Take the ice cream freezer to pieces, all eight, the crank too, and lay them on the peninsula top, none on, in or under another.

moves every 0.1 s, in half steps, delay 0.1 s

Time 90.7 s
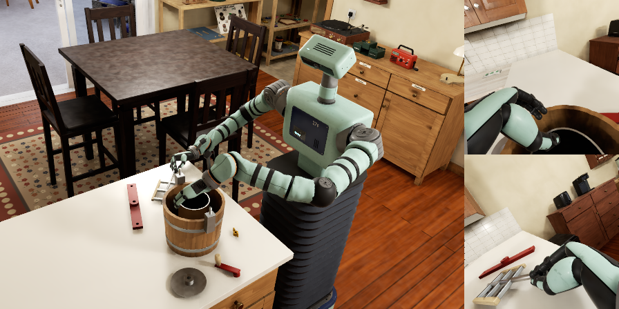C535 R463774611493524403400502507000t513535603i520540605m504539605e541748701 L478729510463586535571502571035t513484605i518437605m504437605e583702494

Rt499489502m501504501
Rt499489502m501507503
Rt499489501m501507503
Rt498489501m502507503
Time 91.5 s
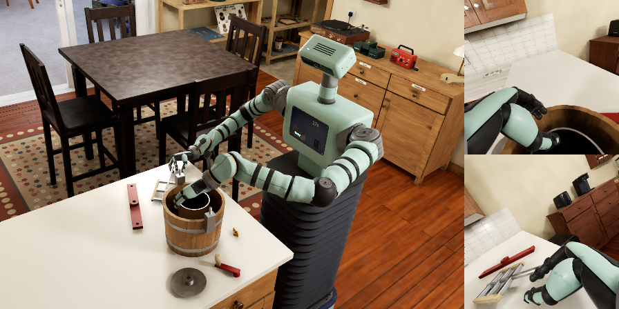C535 R463774611493524403400502507021t509511606i518535603m507553610e541747701 L478729510463586535571502571035t513484605i518437605m504437605e583702494

Rt499491499m498504500
Rt499494499m498504500
Rm498504500
Rm500505500
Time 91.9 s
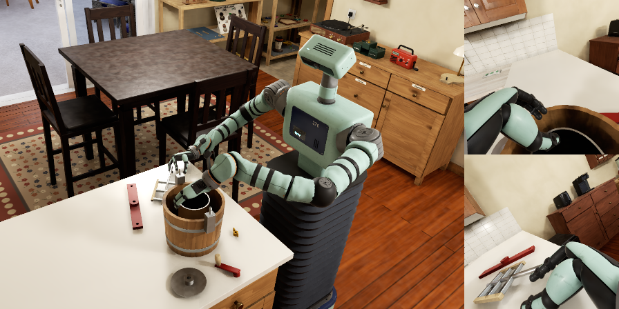C535 R463774611493524403400502507033t508501604i518535603m505558609e541747701 L478729510463586535571502571035t513484605i518437605m504437605e583702494

Rm501506501
Rm503507501
Rm503507501
Rm503507501
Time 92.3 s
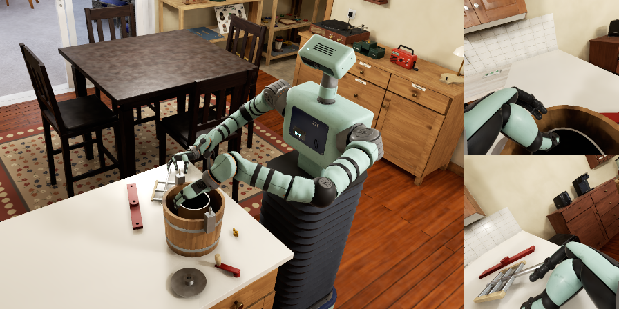C535 R463774611493524403400502507037t507500604i518535603m505564610e541747701 L478729510463586535571502571035t513484605i518437605m504437605e583702494

Rm503507500
Rt500501500m502505500
R502492507m500512497 L504502501t500495500i500505500m500504500
R505486526m498511497 L504516501m500505500
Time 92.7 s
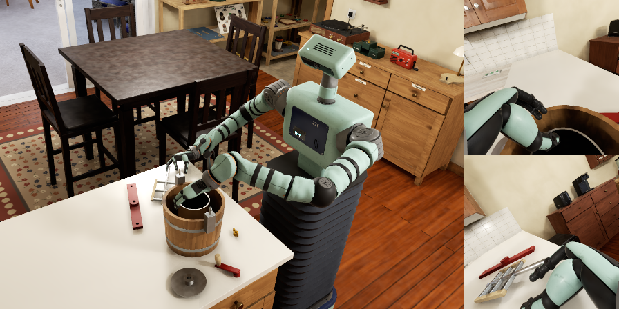C535 R463774611493524403400502507041t507500604i518535603m508573611e541747702 L478729510463586535571502571034t513484605i518438605m504438605e584702494

R507476543502498501500m496509496 L504528501t500495500i500505500m500505500
R504462546504498501500m497507497 L504530501t500495500i500505500m500505500
R503442538510496500500m498503498 L503530500t500495500i500505500m500505500
R503416522518490499500m499501499 L503530500t500495500i500505500m500505500
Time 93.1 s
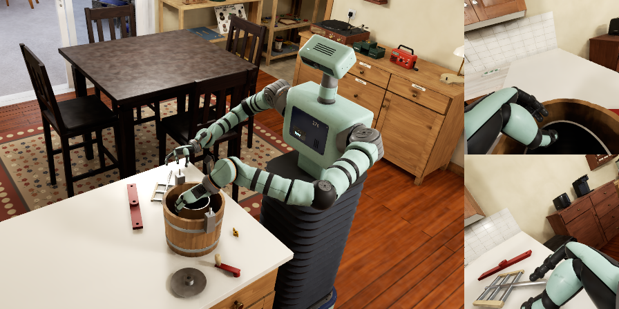C535 R463767620494527404400502506047t508501604i518536603m505584606e541736711 L479735510463586535571502571022t513478605i518444605m504444605e584706494

R500398510523486500500e440352542 L503522500t500495500i500506500m500505500
R500396503526486500500e447346522 Lt499495500i500506500m500505500
R504404498523488500500e458352505 L504500498t499495500i500506500m500505500
R504426498517490501500e475382493 Lt500494500i500506500m500505500
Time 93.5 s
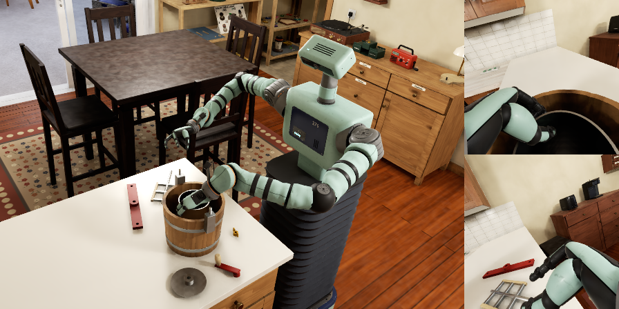C535 R463749623502542409400502498047t508501604i518536603m504584606e532710717 L479740510463586535571502571011t513473605i518450606m504449605e584708495

R504452498512494501500i501503501 Lt500494500i500506500m500505500
R504476498 L503496500498500499500t500494500i500505500m500505500
Lt500497499i500503499m500501500
L503496502t502485493i499510495m500504497
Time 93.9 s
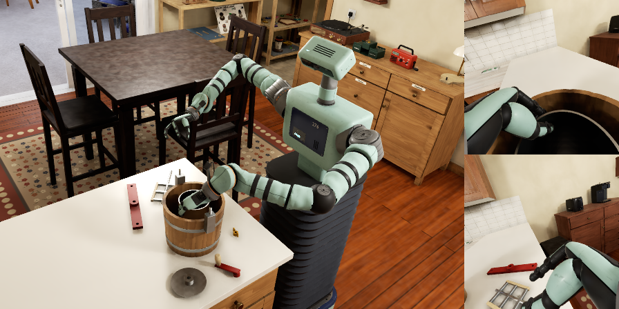C535 R464739623506550414400502494046t508501604i518536603m504584606e529692716 L479740510463587534571502571000t513468605i518456606m504455606e584708494

R503496502500500500500 Lt504473485i498518490m500508494
Lt505466479i498523486m501511493
Lt505468480
Lt505468480
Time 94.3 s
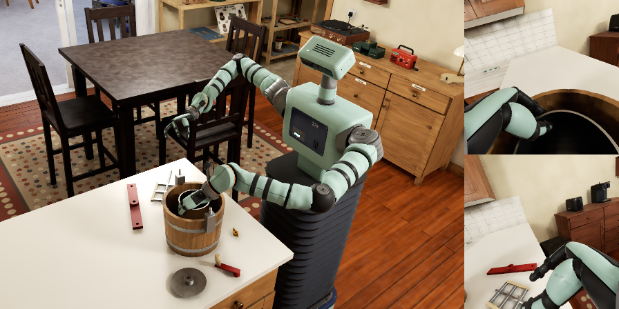C535 R463739623507550414400502494046t508501604i518536603m504584606e529692716 L479740510464587534571502571000t513465604i518457605m506456604e584708494

hold
Lm497511494
hold
hold
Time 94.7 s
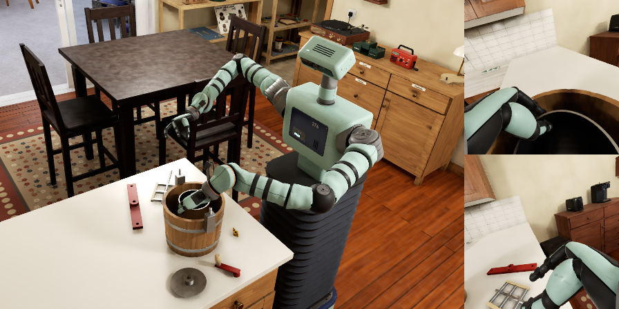C535 R463739623507550414400502494046t508501604i518536603m504584606e529692716 L479740510463587534571502571000t512465604i517457605m505456604e584708494

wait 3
R504496501
hold
hold
L503480500
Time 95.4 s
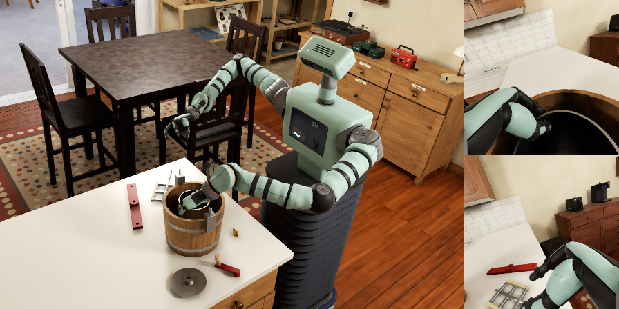C535 R464739623507550414400502494047t508501604i518536603m504584606e529692716 L479740510463587534571502571000t512465604i517457605m503456604e584708494

L503462500
L506454499
Rm499500500 L506448499
L504436501t508467480i498521488e494462501
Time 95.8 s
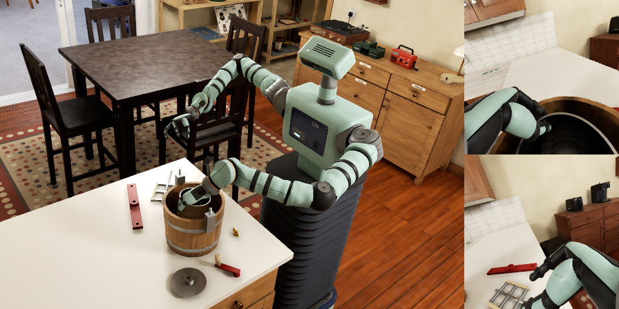C535 R464739623507550414400502494047t508501604i518536603m504584606e529692716 L479733510463587534571502571000t511466604i517459604m503455605e584704494

L504422501e493454502
L506410499e492452504
L506402499e491448505
L504400501e490446510
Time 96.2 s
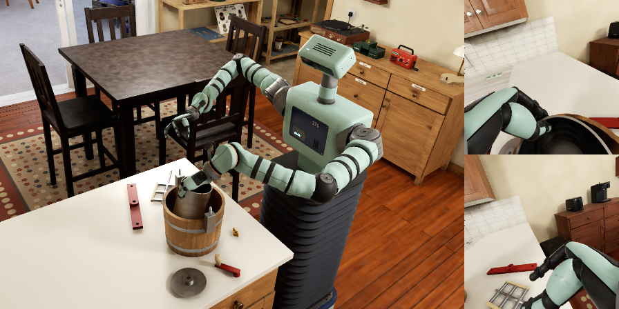C535 R464739623506550414400502494047t508501604i519536603m503584606e529692716 L479715510463587534571502571000t511466604i518459604m503455605e582693494

L503400500e486444515
L503398500
L507396498
L519400495501500498500
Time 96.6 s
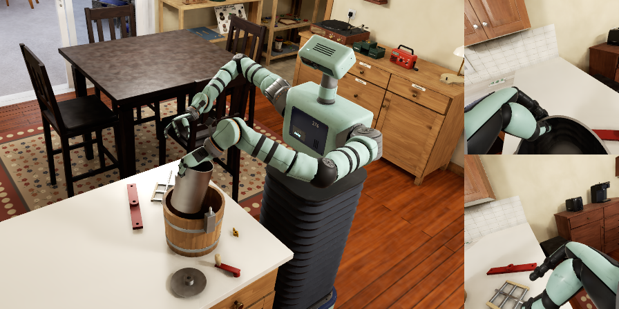C535 R463739623507550414400502494047t508501604i519537604m503584606e529692716 L479694510463587534571502571000t511466604i518459604m503455605e580681497

L536414490504502495500
L563442478505502494500
L587474469506504489500
L599494463505506486500t509467479
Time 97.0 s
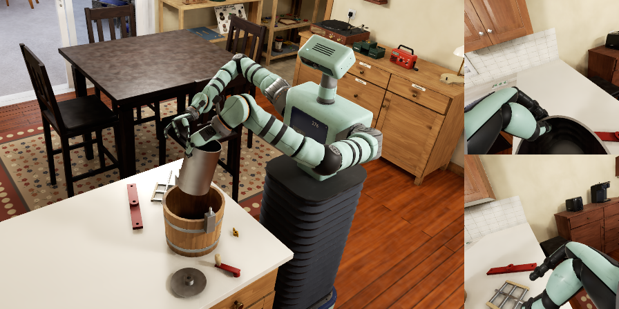C535 R463739623507550414400502494047t508501604i519537604m503584606e529692716 L486679508466587536571499570000t511466604i518459604m503455605e584675496

L599506463505506486500
L591524467505506486500
L582544470507506488500
L569564473506504489500
